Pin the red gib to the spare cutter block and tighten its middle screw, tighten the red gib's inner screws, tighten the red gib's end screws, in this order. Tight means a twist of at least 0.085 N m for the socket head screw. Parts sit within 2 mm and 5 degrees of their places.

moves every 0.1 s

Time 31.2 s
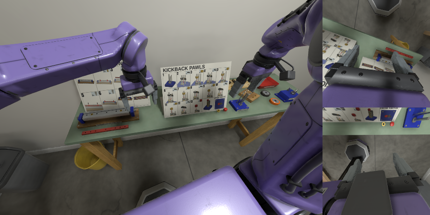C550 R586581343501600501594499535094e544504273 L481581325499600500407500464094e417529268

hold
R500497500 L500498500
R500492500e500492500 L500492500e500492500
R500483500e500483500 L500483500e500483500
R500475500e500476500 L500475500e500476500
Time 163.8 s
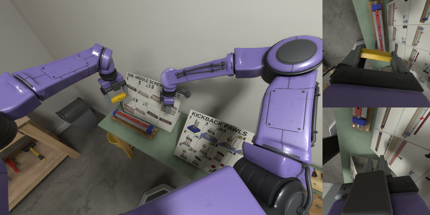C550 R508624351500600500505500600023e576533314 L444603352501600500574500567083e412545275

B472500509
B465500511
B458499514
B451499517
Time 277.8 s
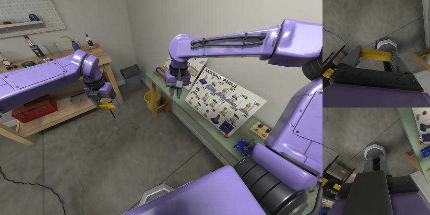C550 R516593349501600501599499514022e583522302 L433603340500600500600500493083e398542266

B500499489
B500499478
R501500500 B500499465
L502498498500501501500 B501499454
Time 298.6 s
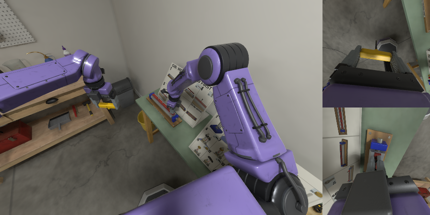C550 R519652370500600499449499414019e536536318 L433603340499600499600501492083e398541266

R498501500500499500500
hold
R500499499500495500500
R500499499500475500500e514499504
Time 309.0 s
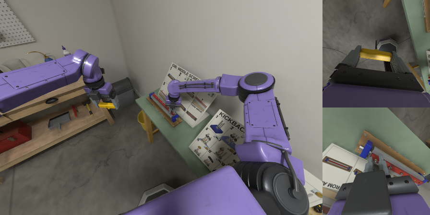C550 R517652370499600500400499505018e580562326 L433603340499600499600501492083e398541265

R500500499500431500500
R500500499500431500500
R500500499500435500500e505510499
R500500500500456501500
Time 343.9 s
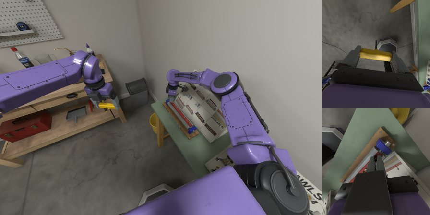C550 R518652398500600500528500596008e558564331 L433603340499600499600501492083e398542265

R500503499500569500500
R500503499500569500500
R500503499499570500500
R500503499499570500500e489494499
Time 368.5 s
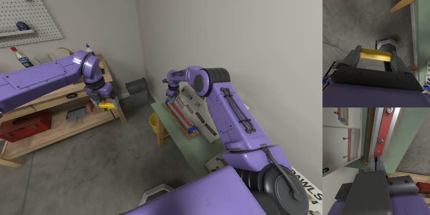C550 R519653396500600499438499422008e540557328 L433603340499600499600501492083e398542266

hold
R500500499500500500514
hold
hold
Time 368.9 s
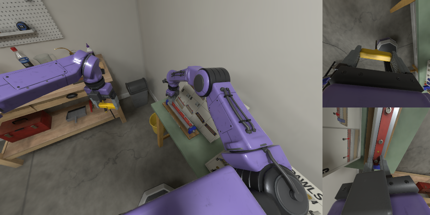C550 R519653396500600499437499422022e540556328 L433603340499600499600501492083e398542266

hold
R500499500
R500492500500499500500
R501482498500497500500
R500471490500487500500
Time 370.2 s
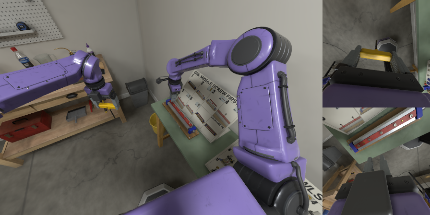C550 R518625376500600499528499404022e554527314 L433603340499600499600501492083e398542266

R498464466500456500500e529479479
R498464466499456500500e530482480
R499464466499457500500e531486481
R499464466499457500500e531490481
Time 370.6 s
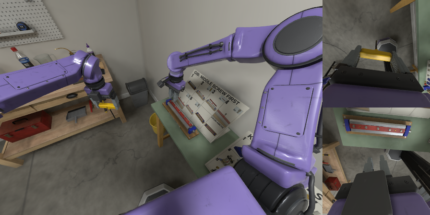C550 R517612364500600500575500434022e565520306 L433603340499600499600501492083e398542266

R498464466499457500500e530493482
R498465468499458499500e528496484
R498468471500460499500e525498487
R499475477500468500500
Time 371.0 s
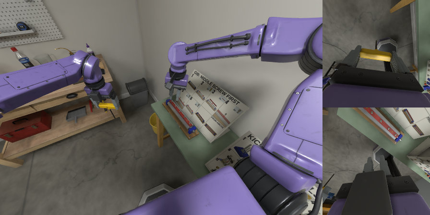C550 R516599352501600500598499482022e576518300 L433603340499600499600501492083e398542266

R499482484499478500500
R499490492499488500500
hold
R500499500
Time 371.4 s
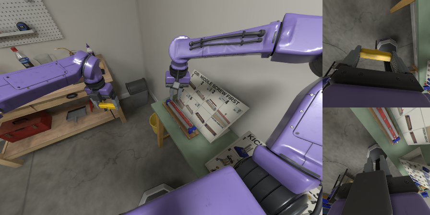C550 R516594348500600500600500502022e580518298 L433604340499600499600501492083e398542266

hold
hold
hold
B500500494
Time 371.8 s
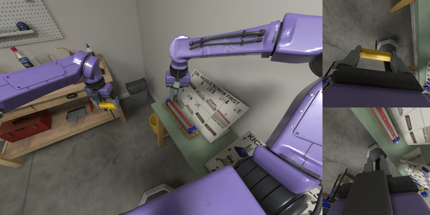C550 R516594348500600500600500502022e580518298 L433604340499600499600501492083e398542266

B501500484
B502500471
R502500500 L502500501 B503500459
B504500448
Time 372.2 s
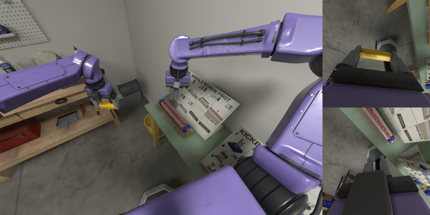C550 R516594348501600500600499502022e579518299 L433604340500600499600500492083e398542263

L503500501 B504500440
R502500500 B504500433
B505500427
L501499499 B506500422
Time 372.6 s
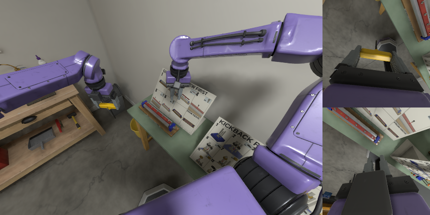C550 R516594348500600500600500502022e578518300 L433604340499600499600501492083e397542263

L501499500 B506500420
B505500420
B505500422
B505500425
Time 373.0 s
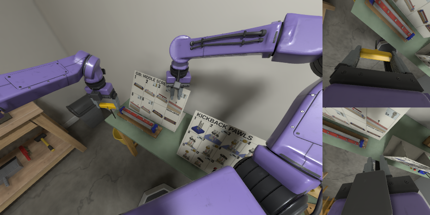C550 R516594348500600500600500502022e578518299 L434604340499600499600501492083e397542262

B505500430
B504500437
B504500446
L499500499 B503500456
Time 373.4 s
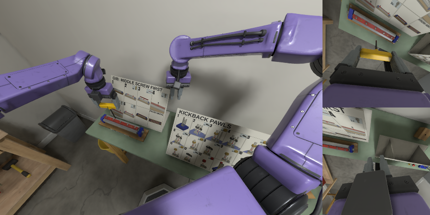C550 R516594348500600500600500502022e579518299 L434604340499600499600501492083e398542264

B503500467
R498500499 B502500479
L498499499 B501500491
R497500500 L497500499
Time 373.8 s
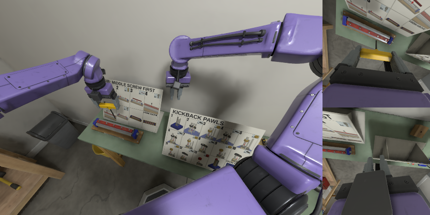C550 R516594348500600500600500502022e580518298 L433604340499600499600501492083e398542266

hold
L499500499
hold
hold
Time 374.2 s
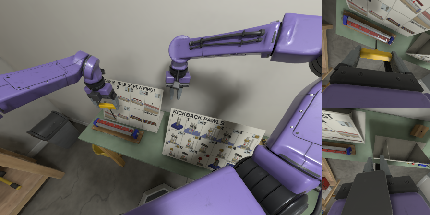C550 R516594348500600500600500502022e580518298 L433604340499600499600501492083e398542266

L496501501500493500500
L490503503500483500500
L481505506500469500500
L476507508501459500500
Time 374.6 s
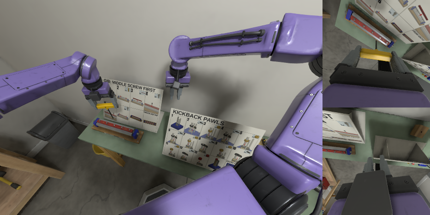C550 R516594348500600500600500502022e580518298 L430605341500600499599501512083e397543266

L472509510501452500500
L470510510501448500500
L469510510500446500500
L469511510500446501500
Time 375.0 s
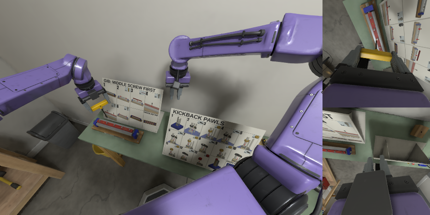C550 R516594348500600500600500502022e580518298 L420608344500600500571500570083e395546266

L469511510500446501500
L469510511501446501500
L468510512501446500500
L468510512501447500500
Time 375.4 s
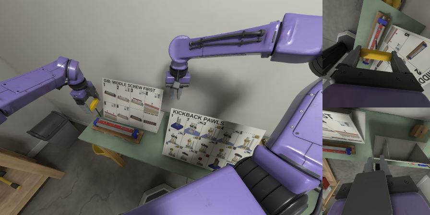C550 R516594348500600500600500502022e580518298 L407613349500600500500500600083e395550267

L471510510501451500500
L475509508501458501500
L483511505501471501500
L491513503500484500500
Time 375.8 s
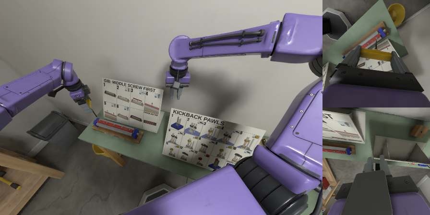C550 R516594348500600500600500502022e580518298 L399617352499600501453499588083e395554269

L497510501500494500500
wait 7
L500500500
hold
hold
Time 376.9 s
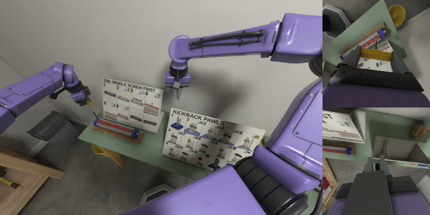C550 R516594348500600500600500502022e580518298 L399619353499600501450499587083e395555270

L501505500500493500500
L501511501500486500500
L501516501500485500500
L500516501500490500500
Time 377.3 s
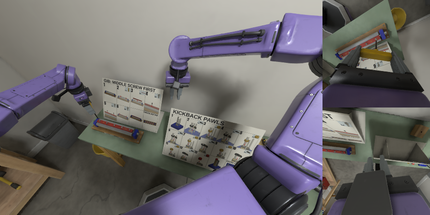C550 R516594348500600500600500502022e580518298 L399621353499600500441499581083e395557271

L500513500500495500500
L499509500
L499506500
L499504500
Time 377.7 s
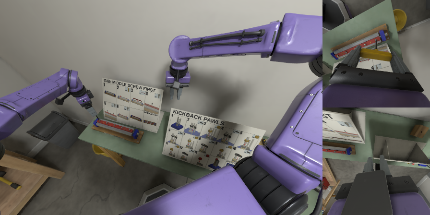C550 R516594348500600500600500502022e580518298 L399626353499600500436499577083e395559271

L500504500
L501504500
L501503500
L501504500
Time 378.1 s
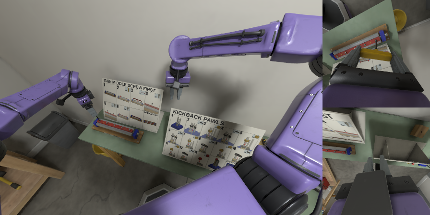C550 R516594348500600500600500502022e580518298 L399627353499600500436499577083e395560271

L500504500
hold
hold
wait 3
L500495500
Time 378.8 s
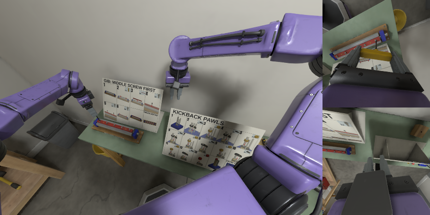C550 R516594348500600500600500502022e579518299 L399627354499600501436499577083e395560271

L500487500
L500478500
L501477499
L501483499
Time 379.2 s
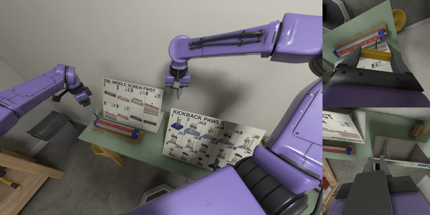C550 R516594348500600500600500502022e580518298 L399620353499600500436499577083e395557270

hold
hold
L500501500
hold
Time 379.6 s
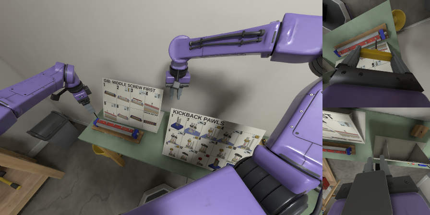C550 R516594348500600500600500502022e580518298 L399620353499600500436499577083e396556270

hold
hold
hold
hold
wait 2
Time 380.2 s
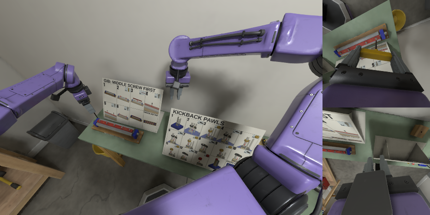C550 R516594348500600500600500502022e580518298 L399620353499600500436499577083e395556270

L500505500
L500510500
L500513500
L500513500
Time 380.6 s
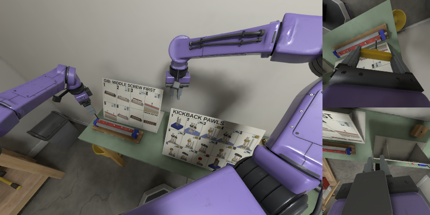C550 R516594348500600500600500502022e580518298 L399622353499600500436499577083e395557271

L500511500
L500509500
L500506500
L500505500
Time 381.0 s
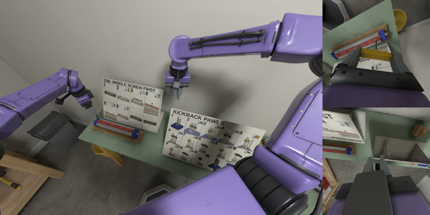C550 R516594348500600500600500502022e580518298 L399626353499600500436499577083e395559271

L500504499
L500504499
L500503500
L500503500
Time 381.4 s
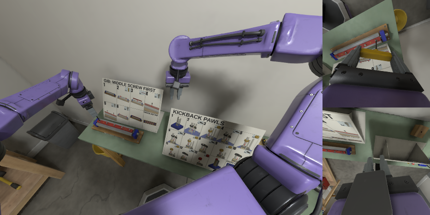C550 R516594348500600500600500502022e580518298 L399628353499600500436499577083e395560271

hold
hold
hold
L500500500501519500500
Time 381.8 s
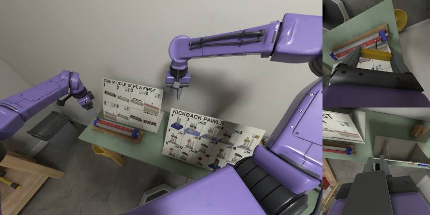C550 R516594348500600500600500502022e580518298 L399628353499600500436500577083e395560271

L500500500500538500500
L500501500500551500500
L500501500500551500500
L500500500500546500500
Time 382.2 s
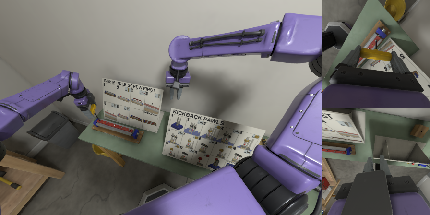C550 R516594348500600500600500502022e580518298 L399628352500600500486500599083e395560271

L500500500500541500500
L500500500500537500500
L499500500500536500500
L499500500500536500500
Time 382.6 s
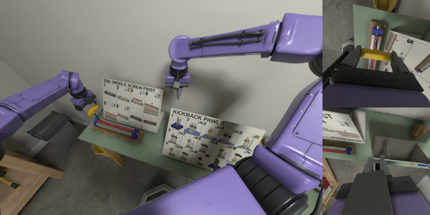C550 R516594348500600500600500502022e580518298 L398628352500600500536500593083e395560271

L499500500501534500500
L499500500501523501500
hold
hold
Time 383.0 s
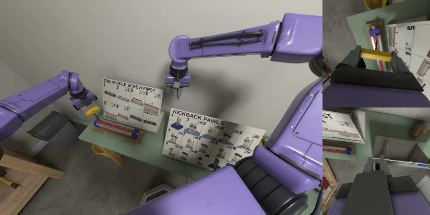C550 R516594348500600500600500502022e580518298 L398628352500600500564500577083e394559271

hold
L499500501500509501500
L500500500500520501500
L499500500500529501500
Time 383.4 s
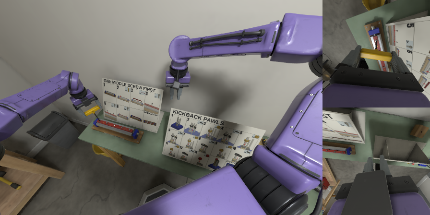C550 R516594348500600500600500502022e580518298 L398628352500600499569500573083e394559271

L499500500500533500500
L499500500500535500500
L499500500500535500500
L499500500500535501500
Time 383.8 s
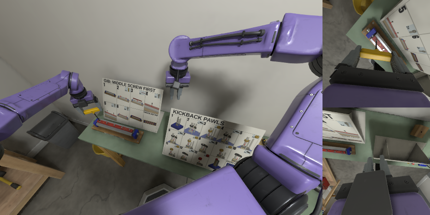C550 R516594348500600500600500502022e580518298 L397628352500600499595500532083e394559271

L499500500500533500500
L500500500500523501500
hold
hold
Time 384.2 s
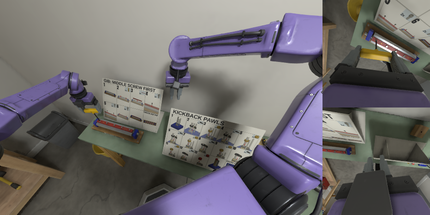C550 R516594348500600500600500502022e580518298 L397628352499600499600501501083e394559271

L499500501501500500500
hold
hold
L499500501500517500500
